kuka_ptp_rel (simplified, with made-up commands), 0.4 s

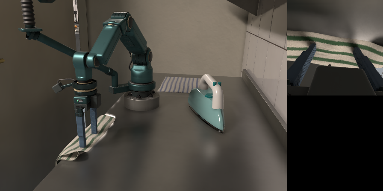R joints 53 47 79 1 54 -99, 179 -305 14, 1 1 -100, 72 -70 0, 79. Camera 867 -557 379, -80 52 -31, 55 84 0

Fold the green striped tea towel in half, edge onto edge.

PTP_REL {A1 -1.93, A2 -0.43, A3 0.91, A4 0.02, A5 -0.48, A6 1.91}
